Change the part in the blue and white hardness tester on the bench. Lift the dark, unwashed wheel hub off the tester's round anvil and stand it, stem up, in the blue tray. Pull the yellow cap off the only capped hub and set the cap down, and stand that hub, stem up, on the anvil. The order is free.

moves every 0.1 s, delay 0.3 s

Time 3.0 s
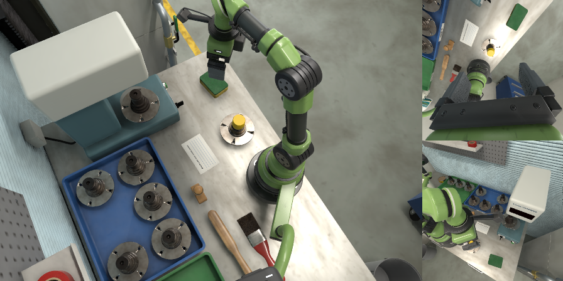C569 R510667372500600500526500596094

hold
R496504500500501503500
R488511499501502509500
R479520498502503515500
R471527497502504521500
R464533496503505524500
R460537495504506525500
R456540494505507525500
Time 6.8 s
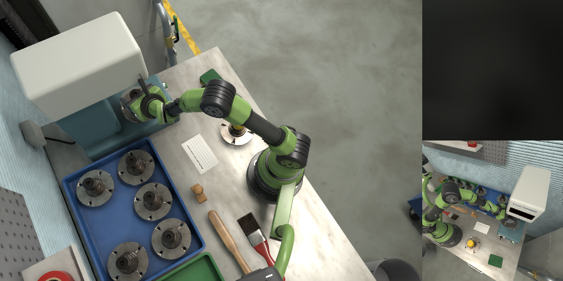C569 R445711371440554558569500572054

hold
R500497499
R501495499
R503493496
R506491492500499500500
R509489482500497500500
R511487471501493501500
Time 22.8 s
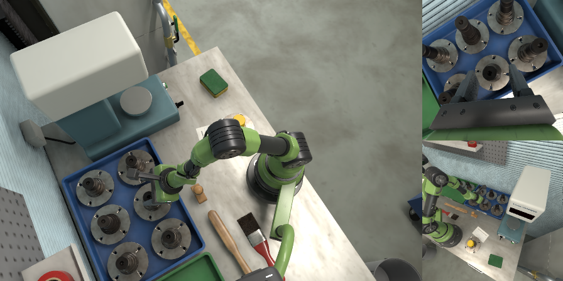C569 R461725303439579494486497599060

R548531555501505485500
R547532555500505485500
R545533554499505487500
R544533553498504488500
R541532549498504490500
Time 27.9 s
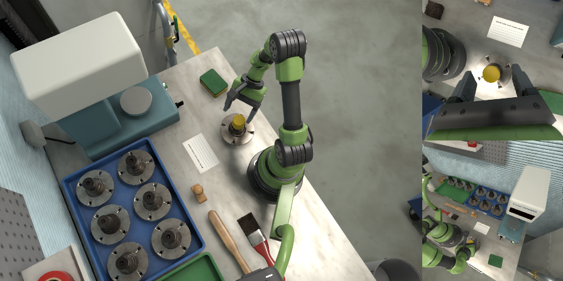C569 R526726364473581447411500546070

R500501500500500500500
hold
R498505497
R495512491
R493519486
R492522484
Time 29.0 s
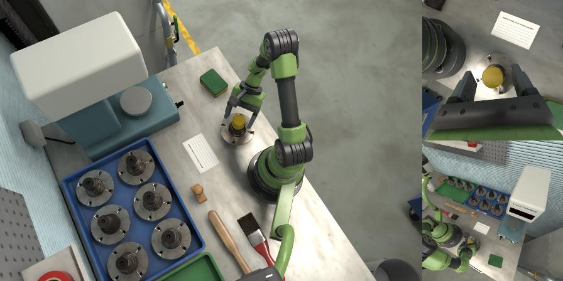C569 R525734360474580445410500543070

hold
R500500500500500500460
R500500500500500500460
R500500500500500500460
R500500500500500500460
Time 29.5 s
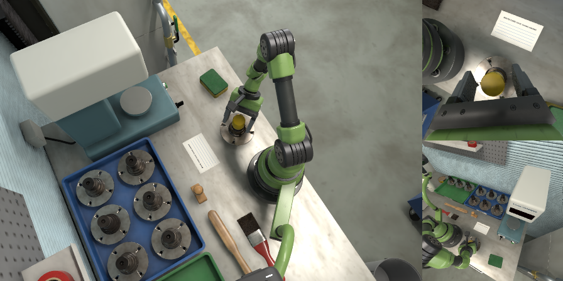C569 R524737358474580446410500543070

R500500500500500500490
R500500500500500500490
R500499500500500500490
R499496500
R499490500
R500484500
R500479500
R500474500
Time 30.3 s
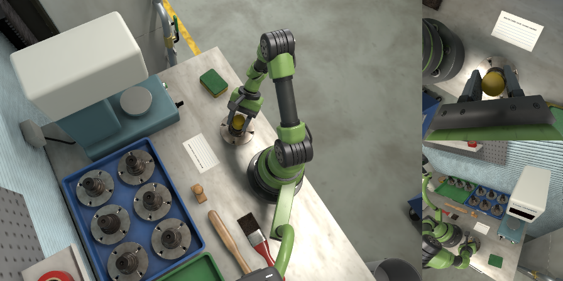C569 R524736358474580446410500543042

R500476500
R500484500
hold
hold
hold
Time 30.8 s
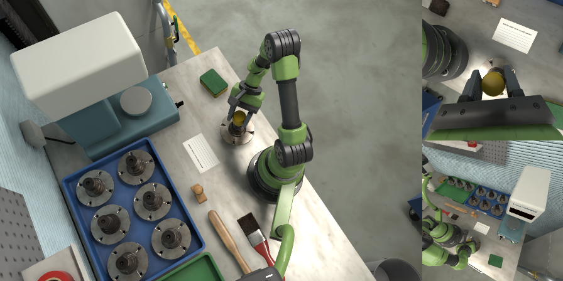C569 R524728358474580446410500543042

hold
R491497505500505500500
R481495510500510500500
R470498516500516500500
R464504520500520500500
R460515524500522500500
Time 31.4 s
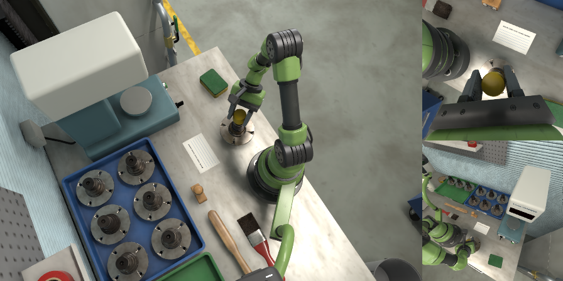C569 R523726359473580446411500545042

R458525526500524500500
R458536527500524500500
R461543526500523500500
R466547523501521500500
R473547520501518500500
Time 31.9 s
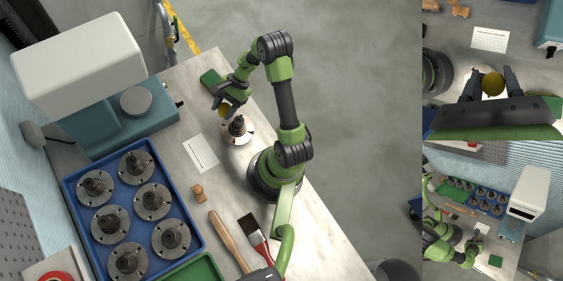C569 R510729366461580454424500565042

R483542513501513500500
R491536507
R497526503
R499518501
R500510501
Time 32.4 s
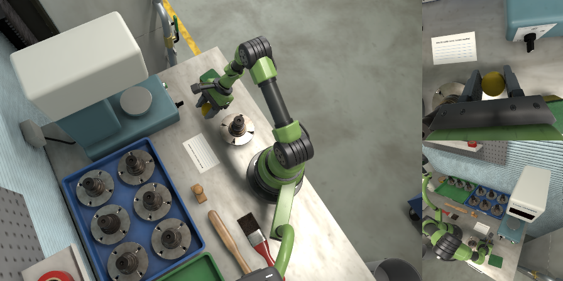C569 R496748375450580466445500583042

hold
hold
hold
hold
hold
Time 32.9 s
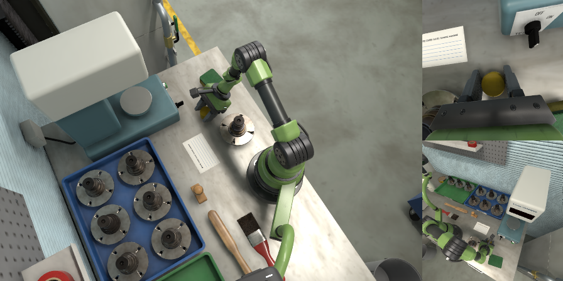C569 R495753375449580468446500584042

R501501500
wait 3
R501501499500500500522
hold
hold
R500500500
R500499500
R500493500
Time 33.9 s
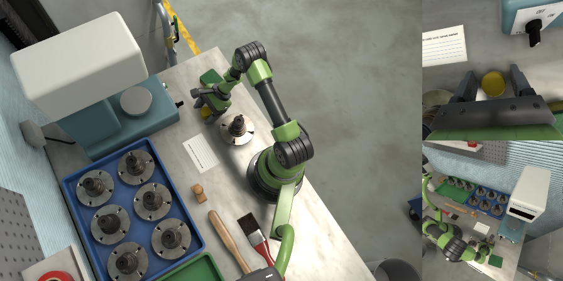C569 R496754375449580468446500584064

R500486501
R503480503498496502500
R507476505496491504500
R513474506494486506500
R520473505492482507500
R526473504490480507500
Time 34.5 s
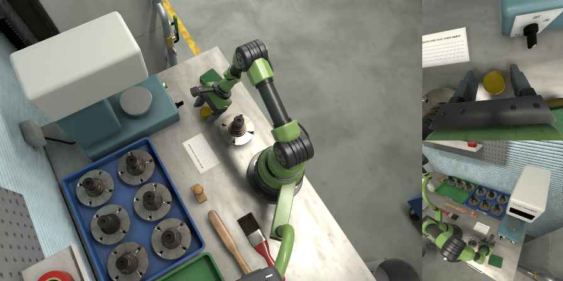C569 R496750376449579467445500584064

R530474501489479507500
R534477499488478507500
R536480496488478507500
R537484492488478507500
R537488489489478508500
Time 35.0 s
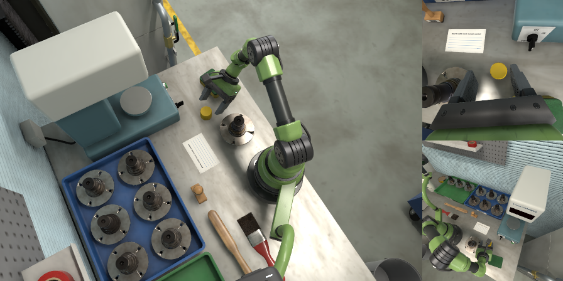C569 R503740378452570447428502569064

R536493485489478508500
R534497483489478508500
R529501482489480507500
R524502484490483506500
R516502489493489504500
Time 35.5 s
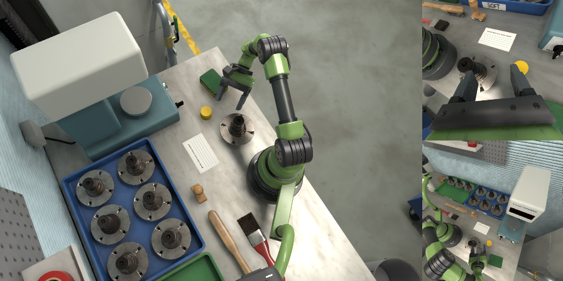C569 R518733375465556425410503544064

R509501494
hold
hold
hold
hold
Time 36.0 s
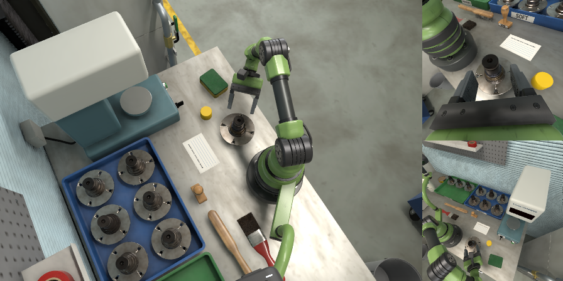C569 R527734369479544413403500524064

R497504489
R495507479
R493510472
R493510472
R494508478
R496506484
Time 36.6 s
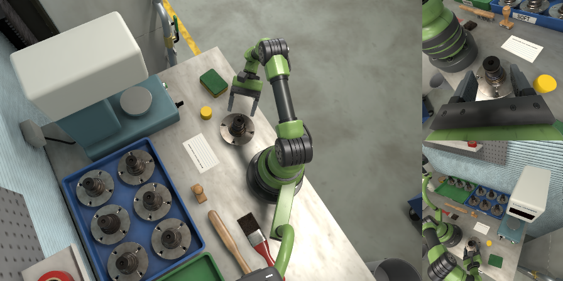C569 R527735367479543412403500523064

hold
hold
hold
R500500499500500500460
R500500500500500500460
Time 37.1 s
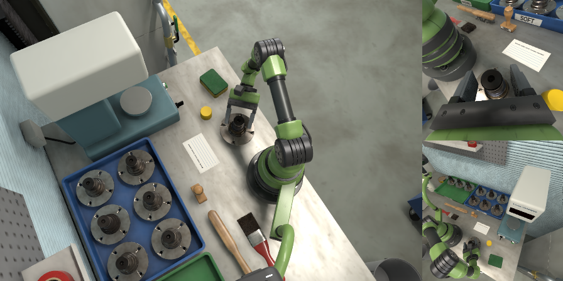C569 R525738358479543412403500523064

R500500500500500500460
R500500500500500500465
R500499500
R500496500
R498490501
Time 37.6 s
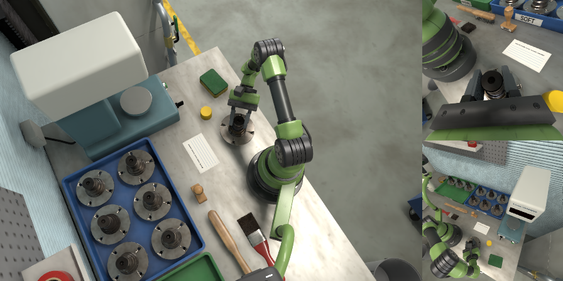C569 R525738358479544412403500523035

R489481505500503500500
R481474509500506500500
R482475509500506501500
R488483506
hold
hold
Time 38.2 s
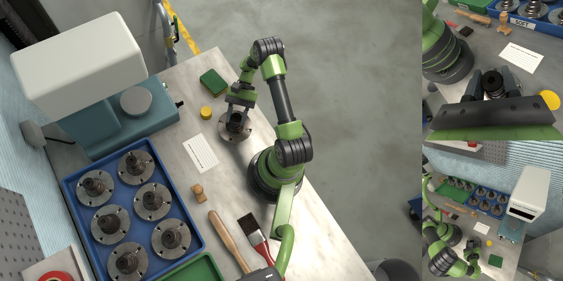C569 R521733359476544413404500527035

R500497501
hold
R495494503500502500500
R484488506500505500500
R470480511500509500500
R457473515500512500500
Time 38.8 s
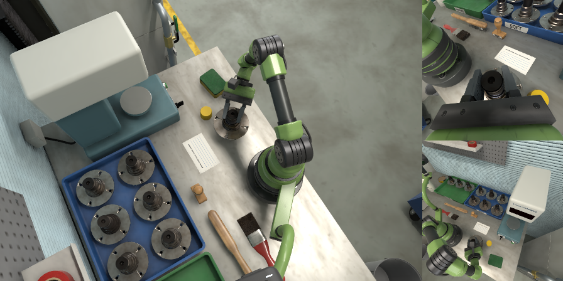C569 R519731360474544414404500529035

R448468518500515500500
R441464520500518500500
R437463521499519500500
R434462522499520501500
R432464522499520501500
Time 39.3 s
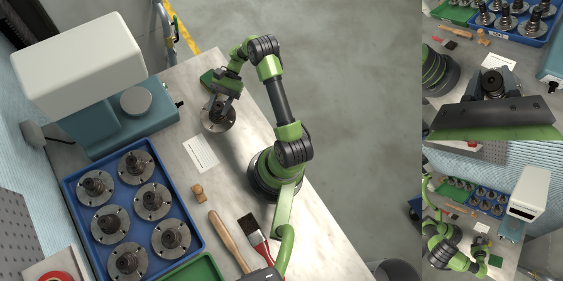C569 R505723364462544419409500542035

R431465522500521501500
R431469522500521500500
R431474521500521500500
R433482519500521501500
R436490516500520501500
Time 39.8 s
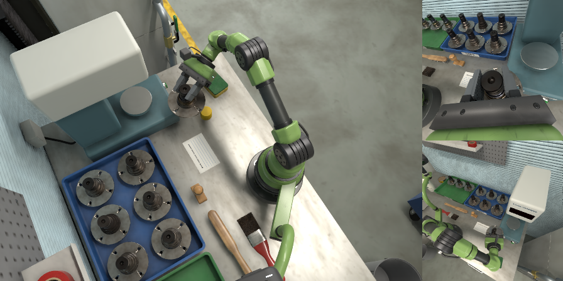C569 R478710372442544431423500564035

R442498513500518501500
R448504509500516500500
R456507503500512500500
R463505497
R472503493
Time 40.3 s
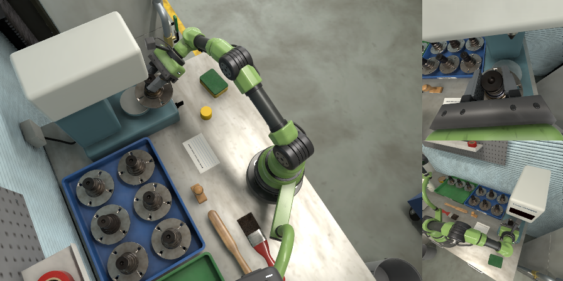C569 R453706378427544448442500582035

R480501493
R487501496
R493501499500501501500
R497500500
hold
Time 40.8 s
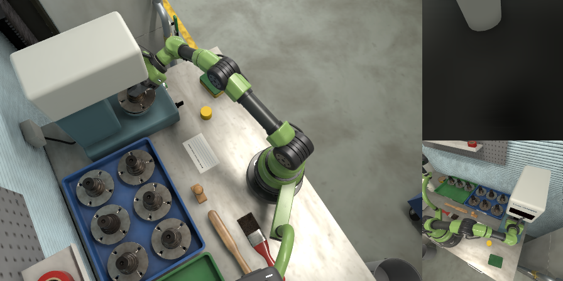C569 R440710375423544454449500586035

hold
hold
R500501500500500500527
hold
hold
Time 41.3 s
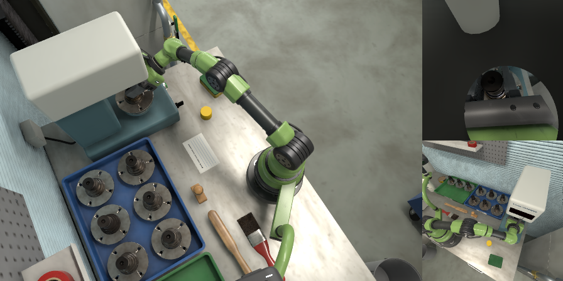C569 R439710375422544455449500586035

R500503500
R501502501500500499532
R506501503
R514500507
R526498514
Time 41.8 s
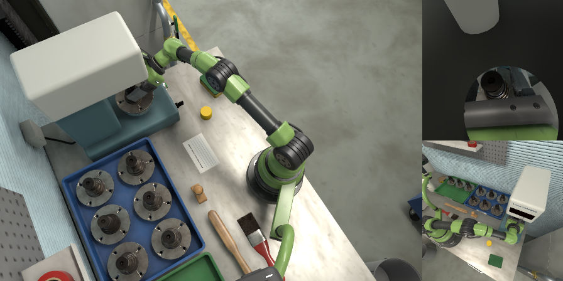C569 R438711375422544455449500586083

R537497521
R548495527
R553494529
R549493527
R540494522
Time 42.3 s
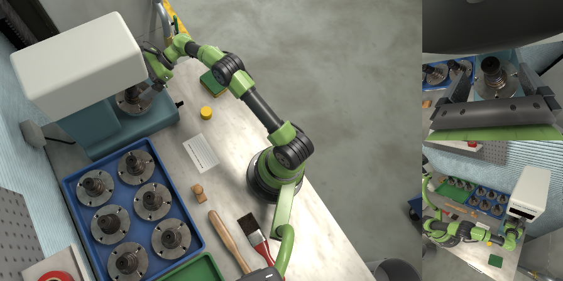C569 R447710380422544455450500586094

R525497514
R513499507
hold
hold
hold
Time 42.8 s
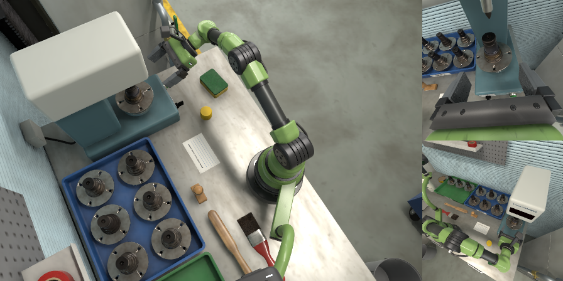C569 R463708390422544455450500586094

hold
hold
hold
hold
hold
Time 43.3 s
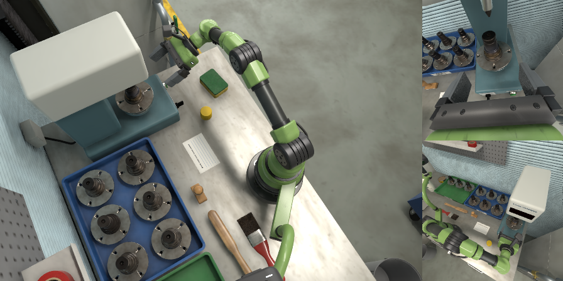C569 R464708390423544455449500586094

hold
hold
hold
hold
hold
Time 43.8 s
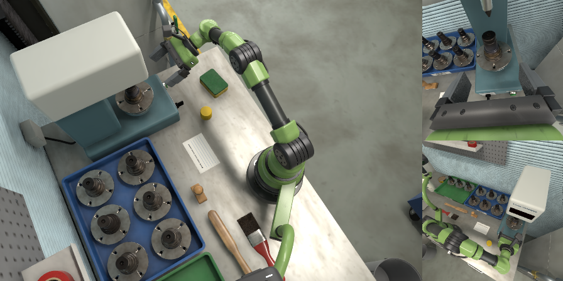C569 R464708390423544455449500586094

done
